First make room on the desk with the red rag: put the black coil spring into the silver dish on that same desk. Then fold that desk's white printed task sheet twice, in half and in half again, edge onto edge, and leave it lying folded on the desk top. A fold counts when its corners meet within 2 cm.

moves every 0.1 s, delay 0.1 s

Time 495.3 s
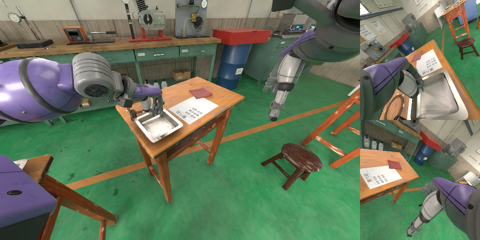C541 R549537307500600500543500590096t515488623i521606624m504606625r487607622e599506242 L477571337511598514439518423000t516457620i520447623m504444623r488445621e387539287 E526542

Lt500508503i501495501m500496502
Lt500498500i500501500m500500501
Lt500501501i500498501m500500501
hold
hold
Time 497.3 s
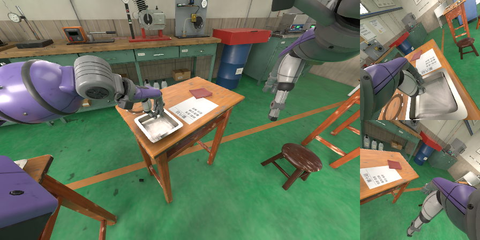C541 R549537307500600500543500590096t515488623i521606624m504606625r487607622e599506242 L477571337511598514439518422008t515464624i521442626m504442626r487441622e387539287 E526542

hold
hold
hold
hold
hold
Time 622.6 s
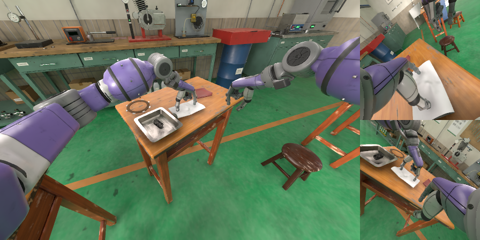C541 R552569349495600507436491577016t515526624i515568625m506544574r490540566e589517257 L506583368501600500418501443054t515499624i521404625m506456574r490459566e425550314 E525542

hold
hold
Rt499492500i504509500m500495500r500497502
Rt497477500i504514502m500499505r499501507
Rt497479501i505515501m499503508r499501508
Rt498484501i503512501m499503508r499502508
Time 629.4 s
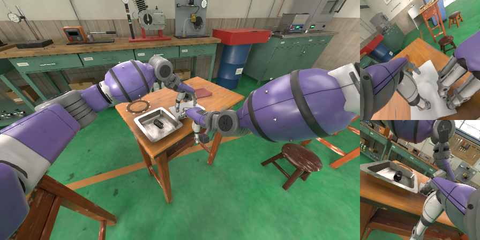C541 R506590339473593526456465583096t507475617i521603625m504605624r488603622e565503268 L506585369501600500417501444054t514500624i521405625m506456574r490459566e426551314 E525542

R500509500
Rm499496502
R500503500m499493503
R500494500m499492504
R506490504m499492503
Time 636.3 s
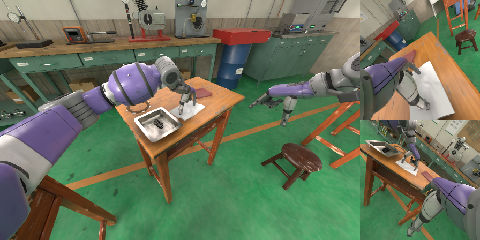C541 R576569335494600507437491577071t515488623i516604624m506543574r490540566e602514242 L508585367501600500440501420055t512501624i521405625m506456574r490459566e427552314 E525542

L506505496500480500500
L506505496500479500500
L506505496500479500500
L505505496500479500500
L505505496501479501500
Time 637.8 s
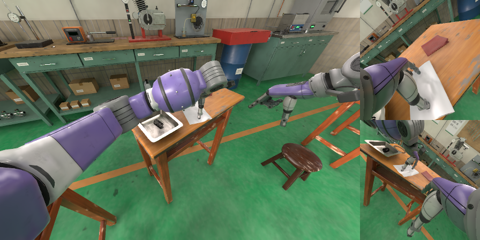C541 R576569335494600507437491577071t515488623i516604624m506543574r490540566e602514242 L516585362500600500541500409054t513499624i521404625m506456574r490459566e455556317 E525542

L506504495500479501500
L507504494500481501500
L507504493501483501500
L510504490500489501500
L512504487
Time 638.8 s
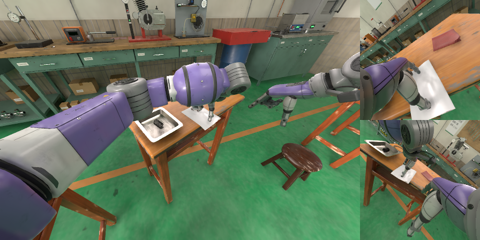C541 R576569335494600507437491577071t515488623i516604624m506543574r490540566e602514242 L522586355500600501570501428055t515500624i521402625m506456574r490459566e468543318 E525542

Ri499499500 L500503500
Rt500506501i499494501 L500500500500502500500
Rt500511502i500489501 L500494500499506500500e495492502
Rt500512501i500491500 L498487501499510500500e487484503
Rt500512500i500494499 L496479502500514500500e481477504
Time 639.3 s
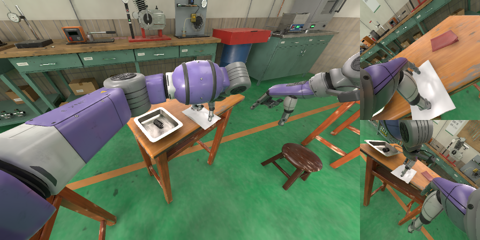C541 R576569335494600507437491577058t515496625i515593627m506543574r490540566e601514242 L522584355499600501565501424055t515500624i521404625m506456574r490459566e466540318 E525542

Rt500510500i500493499 L494479502500517500500e477475504
Rt500511500i500490500 L493481503500518500500e474473503
Rt500511500i500489500 L493486502500515500500e478478502
Rt500510500i500489500
Rt500509500i500488500 L499499500499502500500
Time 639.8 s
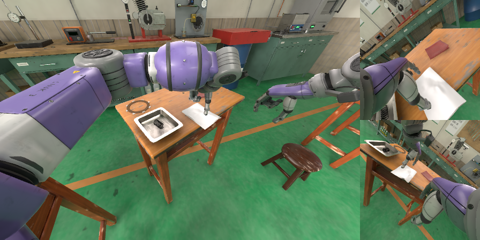C541 R576569335494600507437491577033t515513625i515579626m506543574r490540566e601514242 L519575356499600502543502410055t515500624i521404625m506456574r490459566e456528320 E525542

Rt500509500i500494500
Rt500508500i500494500
Rt501506499i501490498m500500499r500500499
Rt500500499i500497500m500501500r500499500
Rt500501500r500500501 L498498500500503500500
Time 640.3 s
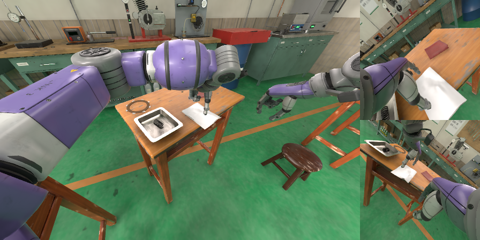C541 R576569335494600507437491577015t515525624i516566625m506543574r490540566e601514242 L519575356499600501542501409055t515500624i521404625m506456574r490459566e455528320 E525542

Rm500500501r500500501 L494493500500509500500
L489489501500515500500
L486487502500518500500
L484488502500520500500
L481489501500520500500
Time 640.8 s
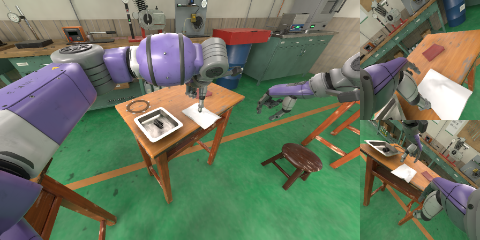C541 R576569335494600507437491577016t515525624i515568626m506543574r490540566e601514242 L514570357499600501522501402055t515500624i521404625m506456574r490459566e447526320 E525542

L478491500500520499500
L475493500499520499500e460497491
R497500502 L474496499499519500500
R490501506499500499500 L473496499500519500500
R480503511e492503514 L472497499500519500500
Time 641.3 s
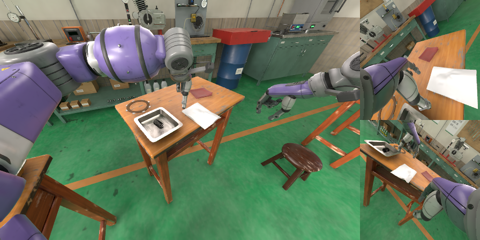C541 R575569335494600507437491577016t515525624i515568626m506543574r490540566e601514242 L502567356500600501486501401055t515500624i521404625m506456574r490459566e426525316 E525542

R471505516499500499500 L471497499499519500500
R466506519498500498500 L471497499499520500500
R462505522498500498500 L472496499500520500500
R459506523498500498500 L471497498500519500500e469501479
R458507523498500498500 L471496499500519500500e472501479
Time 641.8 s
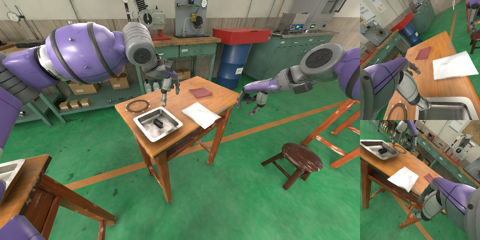C541 R559571344497600504436495577016t515525624i515568626m506543574r490540566e593514252 L488564356500600501452501412055t515500624i521404625m506456574r490459566e408527307 E525542

R458506523498500498500 L471497499499519500500e477501481
R459506523498500498500 L473498499499519500500e481502483
R459507523498500498500 L476498499499517500500
R462506522498500498500 L481498499500513500500
R466505519499500498500 L487498500500509500500
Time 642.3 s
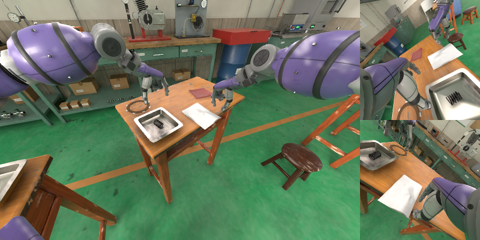C541 R538575356500600499436501577016t515525624i515568626m506543574r490540566e575517268 L474564355501600500427501432055t515500624i521404625m506456574r490459566e396528298 E525542

R473503515499500498500 L493499500
R480503511
R491502506 L500500500500500500500
hold
hold
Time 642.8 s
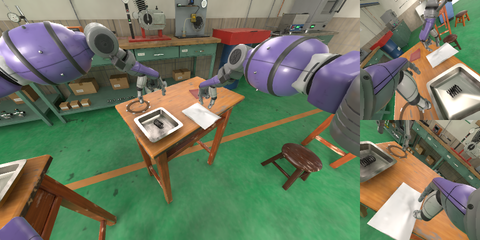C541 R527577362502600497436504577016t515525624i515568626m506543574r490540566e559522275 L471563355501600501423501436055t515500624i521404625m506456574r490459566e394529296 E525542

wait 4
R501500500
hold
hold
hold
R499505502499501499500
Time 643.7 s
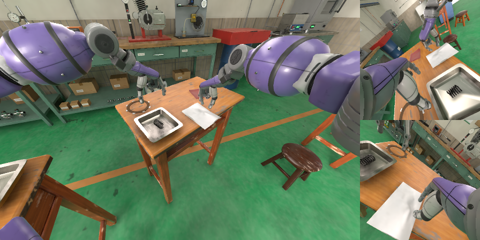C541 R528577362502600497436503577016t515525624i515568626m506543574r490540566e559522275 L471563355501600501423501436055t515500624i521404625m506456574r490459566e394529296 E525542

R498510503
R496514503498502498500
R497514502498502498500e491513504
R498512501e495513503
R500509501
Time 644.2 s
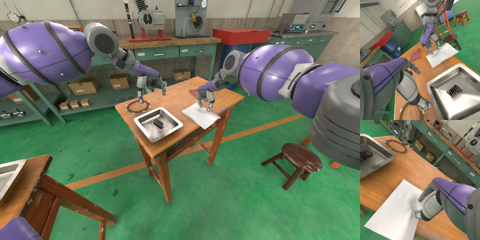C541 R527582363505600494438507578016t515525624i515568626m506543574r490540566e555525276 L471563355501600501423501436055t515500624i521404625m506456574r490459566e394529296 E525542

hold
hold
R499500500
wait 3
R500501500
R501502500
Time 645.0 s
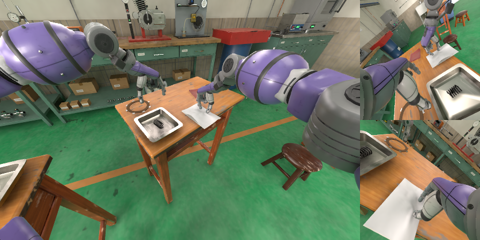C541 R527584363505600495438507578016t515525624i515568626m506543574r490540566e555528277 L471563355501600501423501436055t515500624i521404625m506456574r490459566e394529296 E525542

R501503500
R500503500
R500504499
hold
Ri499501500
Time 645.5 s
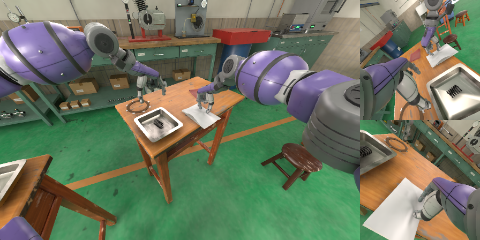C541 R527584363504600495438507578015t515525624i515568626m506543574r490540566e555528277 L471563355501600501423501436055t515500624i521404625m506456574r490459566e394529296 E525542

hold
hold
R500503497
R499503491499499500500i500501500
R497503485
R497503482499498499500
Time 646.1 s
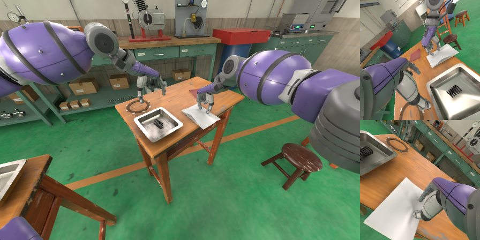C541 R526584362504600495438506578016t515525624i514569625m506543574r490540566e558527276 L471563355501600501423501436055t515500624i521404625m506456574r490459566e394529296 E525542

R497503482
R497502484
R498503489498499500500
R499503494
Ri500499500
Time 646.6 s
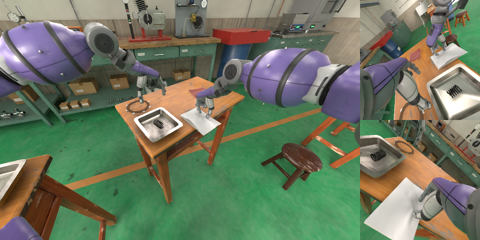C541 R525584355505600495437507577016t515525624i515569625m506543575r490540566e567522272 L471563355501600501423501436055t515500624i521404625m506456574r490459566e394529296 E525542

hold
hold
R499503496
R498503491500499500500i501498500
R497503487500498500500
R497503484499498500500
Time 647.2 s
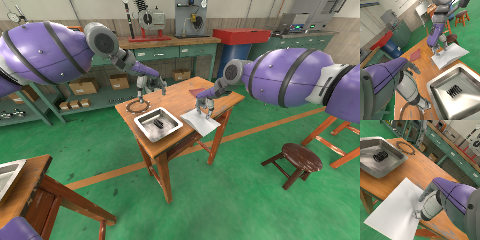C541 R524584353504600495436507577016t515525624i515569625m506543574r490540566e568522272 L471563355501600501423501436055t515500624i521404625m506456574r490459566e394529296 E525542

R497503484499498500500
R498503486
R498503490499499499500
hold
hold
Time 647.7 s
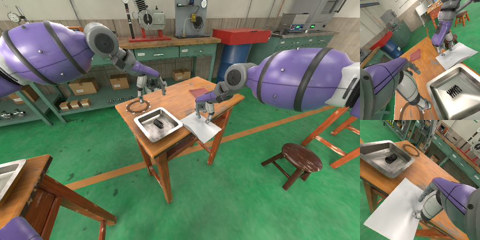C541 R523584346504600495434507575016t515525625i515568625m506543574r490540566e573519269 L471563355501600501423501436055t515500624i521404625m506456574r490459566e394529296 E525542

R500503499499499500500
Ri500499500
hold
hold
R501504498502501502500
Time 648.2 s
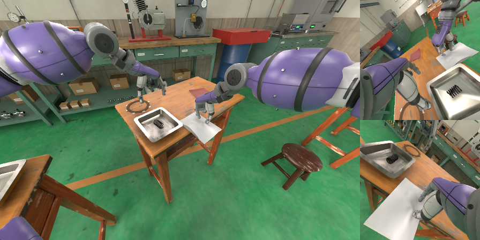C541 R523584346504600495434507575016t515525625i515568625m506543574r490540566e573519269 L471563355501600501423501436055t515500624i521404625m506456574r490459566e394529296 E525542

R501505497505503504500i500499500
R502506496509502507500
R503507496511501510500
R503507496512500511500e524511486
R503508496513500511500i499500500e521511487
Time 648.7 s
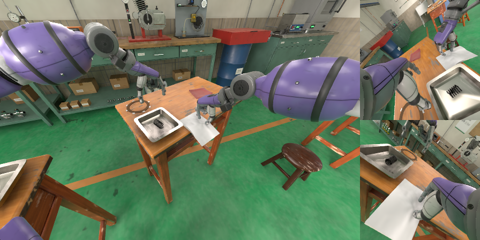C541 R523585346495600507436491576015t515525624i515568625m506543574r490540566e581520265 L471563355501600501423501436055t515500624i521404625m506456574r490459566e394529296 E525542

R502508496513500511500i499500500e520515487
R503508497513500512500e518519488
R502508497513499512500i500501500
R502508497513499511500 L500500500
R500508497513500511500t499500500
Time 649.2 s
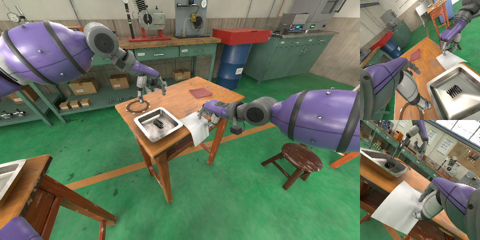C541 R523587345474592530441460570016t515525624i515568625m506543574r490540566e591528257 L471563355501600501423501436055t515500624i521404625m506456574r490459566e394529296 E525542

R499508498513500511500
R499507498512500511500
R502507499511500510500
R502507500510500509500
R502506500508500506500t501501500
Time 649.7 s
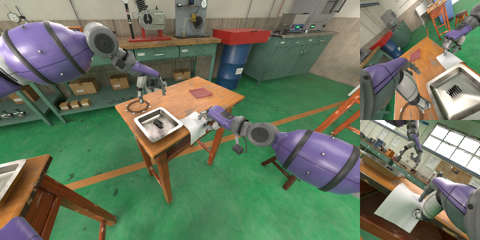C541 R523589345458577549451436558017t514525624i515569625m506543574r490540566e595559246 L471563355501600501423501436055t515500624i521404625m506456574r490459566e394529296 E525542

R501505501505500504500i500499500
hold
Rt500499500
hold
Rt500501500i500497500
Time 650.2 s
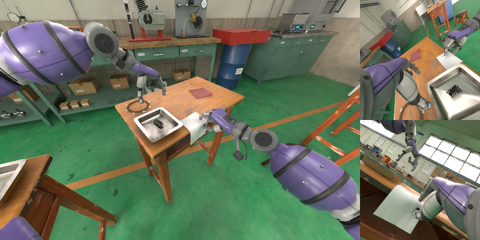C541 R524589345454570555455428553016t515526624i515569625m506543574r490540566e591572241 L471563355501600501423501436055t515500624i521404625m506456574r490459566e394529296 E525542

R499503501t500503500i500495500
R499502500
R500502500i500494500
R500501500t500504500i500498499
R500501499
R501500499t500505500
Rt500505500
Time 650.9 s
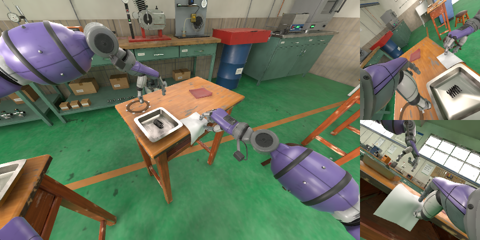C541 R524589344454570555455428553014t515527625i515568625m506543575r490540566e591572240 L471563355501600501423501436055t515500624i521404625m506456574r490459566e394529296 E525542

R500499499t500505500i500499500
R500498499t500506500
R501498499t500507499
R501498499t500507499
R501498499t500507499
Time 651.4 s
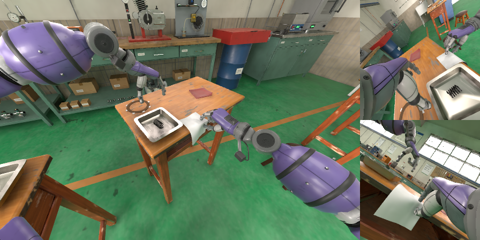C541 R525589343454570555455429553009t515532625i515568625m506543575r490540566e592571240 L471563355501600501423501436055t515500624i521404625m506456574r490459566e394529296 E525542

R501498499
R501498499t500506500
R501498499t500506500
R501498499t500506499
R501499499t500509499
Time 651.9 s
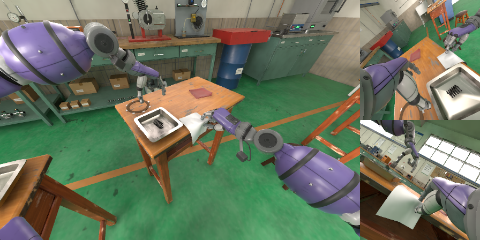C541 R525588343454570555455429553004t515537626i515568625m506543575r490540566e593571239 L471563355501600501423501436055t515500624i521404625m506456574r490459566e394529296 E525542

R500499499t500509499
R500498499
R500498499t501509496i501492498m500500499r500500499
Rt503522490i503479493m500500497r500500497
Rt504532482i505469487
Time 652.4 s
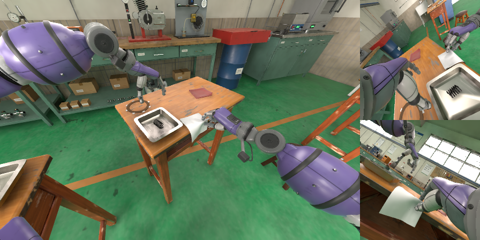C541 R526587342454570555455429553000t515543625i515564625m506543574r490540566e594570239 L471563355501600501423501436055t515500624i521404625m506456574r490459566e394529296 E525542

Rt504532482i505473487m500500497r500500497
Rm500500497r500500497
R499500501m500500497r500500497
R500500501m500500497r500500497
R503497497m500500497r500501497
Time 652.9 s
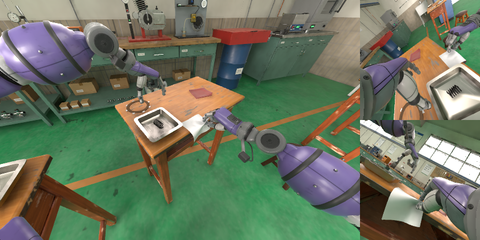C541 R526587342454570554455429553000t515545624i517559623m506544569r490540561e594570239 L471563355501600501423501436055t515500624i521404625m506456574r490459566e394529296 E525542

R507492493m500500497
R510485490501501501500m500500497r500501497e514485492
R510478491m500500497e514484492
R508472494502500502500m500501498r500501498e511487493
R506468498504500504500m500501498e507491496
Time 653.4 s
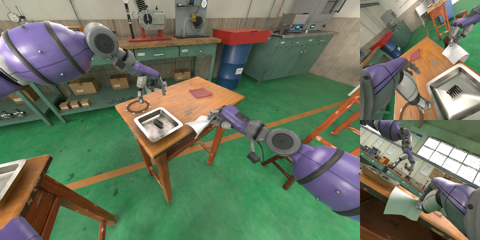C541 R530579338454569556456427553000t515545623i517559623m506544564r490542557e599565235 L471563355501600501423501436055t515500624i521404625m506456574r490459566e394529296 E525542

R502469505505500505500m500501499r500502499e500498502
R496472512506500505500e492506509
R490478520506500505500e483514516
R486484525507501505500e475519520
R483491528506501505500e471520523
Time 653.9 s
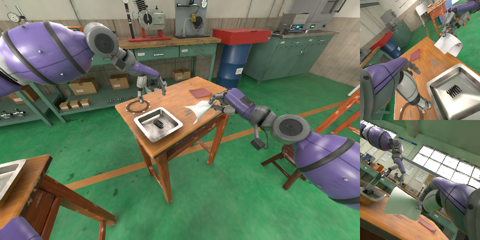C541 R528565344448559562462419545000t515546623i516559623m506545563r490544555e597565238 L471563355501600501423501436055t515500624i521404625m506456574r490459566e394529296 E525542

R481496528504500504500
R480500529503500503500
R480501528504501503500
R481502526504501503500
R483502524503500502500
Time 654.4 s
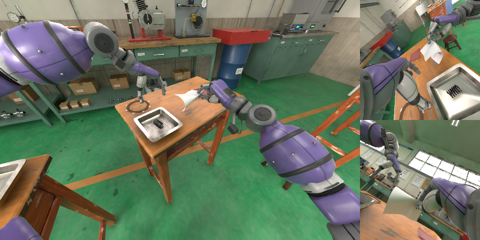C541 R518563359445550566468414539000t515546623i516559623m506545563r490544555e581574250 L471563355501600501423501436055t515500624i521404625m506456574r490459566e394529296 E525542

R486502519502500501500
R489501514502501501500
R494500507501501501500
R498500503
hold
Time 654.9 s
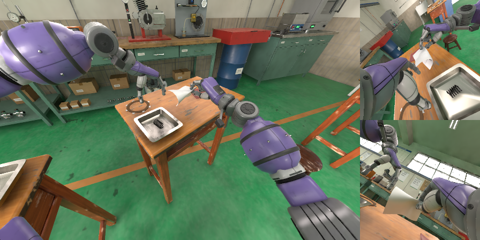C541 R513563366444547568470412537000t515546623i516559623m506545563r490544555e567577257 L471563355501600501423501436055t515500624i521404625m506456574r490459566e394529296 E525542

hold
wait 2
R498505503
R496509507
R494513510
R494514511
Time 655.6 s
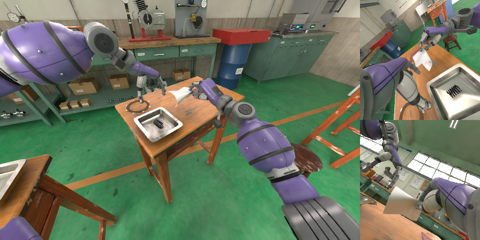C541 R512566368444547568470412537000t515546623i516559623m506545563r490544555e565577258 L471563355501600501423501436055t515500624i521404625m506456574r490459566e394529296 E525542

R496516507500500499500
R500517502499500498500
R505517496497500497500e508500496
R507516492496500496500
R509513490495500496500
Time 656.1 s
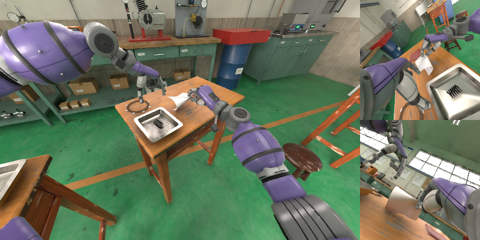C541 R511575370445551566467414539000t515546623i516559623m506545563r490544555e560579259 L471563355501600501423501436055t515500624i521404625m506456574r490459566e394529296 E525542

R509513490494500496500
R508511491494500495500
R508511491494500495500
R507509493495500496500
R505507494496500497500
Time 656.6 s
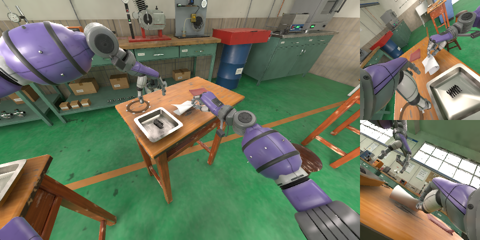C541 R516581365450561561461421547000t515546623i516559623m506545563r490544555e570577255 L471563355501600501423501436055t515500624i521404625m506456574r490459566e394529296 E525542

R502503497
R501501499499500499500
hold
hold
hold
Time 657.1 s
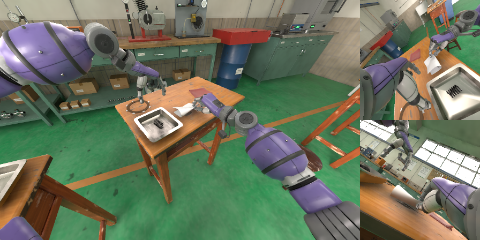C541 R517583363451564559459423549000t515546623i516559623m506545563r490544555e574575254 L471563355501600501423501436055t515500624i521404625m506456574r490459566e394529296 E525542

hold
hold
R499500500
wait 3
Lt502489500i500510500
hold
Li500509500
hold
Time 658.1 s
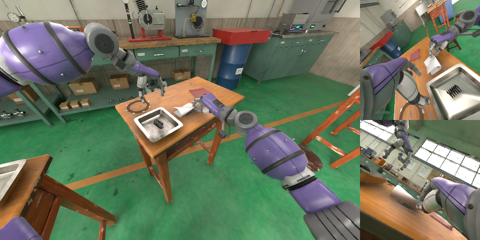C541 R517583363451564559459423549000t515546623i516559623m506545563r490544555e573575255 L471563355501600501423501436041t517491624i521413625m506456574r490459566e394529296 E525542

hold
hold
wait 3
L510503505
L520507510
R500500500 L530510515
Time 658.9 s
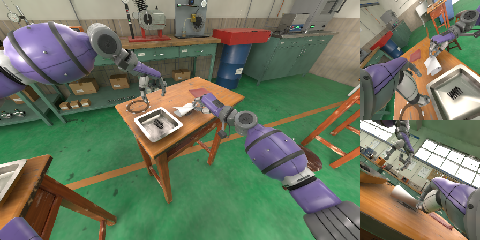C541 R517583363451564559459423549000t515546623i516559623m506545563r490544555e574575255 L474564357501600501423501436038t517490624i521416625m506456574r490459566e395529297 E525542

L534511518
L538512519500500499500e531499524
L539513519
L536515517501501499500
L531519514
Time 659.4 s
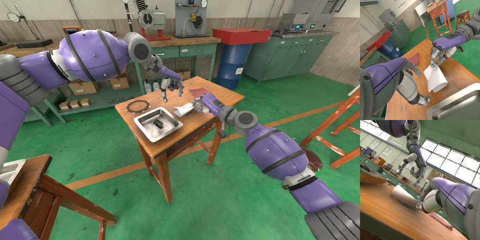C541 R516582363451564559459423549000t515546623i516559623m506545563r490544555e574575254 L492570366501600500423501436038t517490624i521416625m506456574r490459566e409529308 E525542

L523520510
L517518506501501500500
L509514503
L503510500
L500509499500498500500
